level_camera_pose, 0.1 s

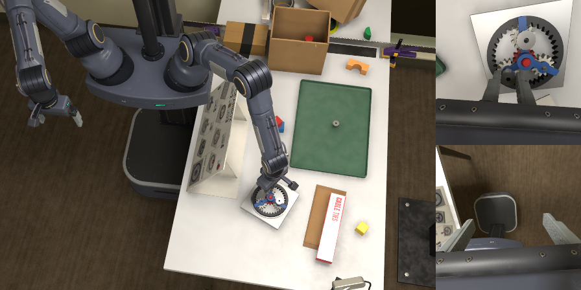R -537 1353 766, 0 100 0, -99 0 13, 110. L 126 1725 686, 0 100 0, -72 0 -69, 23. Base. Camera 1792, -3 90 44, 100 4 0
R366838441500600500401500513110 L532931422500600500428500431023 B500500500

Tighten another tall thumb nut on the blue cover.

L532931422500600500405500470000
